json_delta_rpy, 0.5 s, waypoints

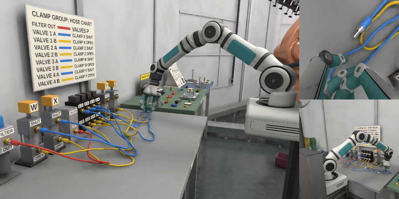R 711 -130 39, 11 25 -96, 98 12 15, 25, tips 0 -16 146, -20 6 93, 17 23 147, -10 13 147, 12 4 124. Base. Camera 160 1069 393, 40 -89 -22, -91 -41 1

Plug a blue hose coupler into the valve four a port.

{"arm": {"position": {"x": -6.3, "y": 8.4, "z": -1.0}, "rotation": {"roll": 0.5, "pitch": -0.4, "yaw": 10.5}, "thumb": {"thumb_x": 0.0, "thumb_y": 0.1, "thumb_z": 0.0}, "index": {"index_x": 0.0, "index_y": -0.1, "index_z": 0.3}, "middle": {"middle_x": -0.1, "middle_y": 0.0, "middle_z": 0.0}, "ring": {"ring_x": -0.1, "ring_y": 0.1, "ring_z": 0.0}, "little": {"little_x": 0.5, "little_y": 0.7, "little_z": -1.5}}}
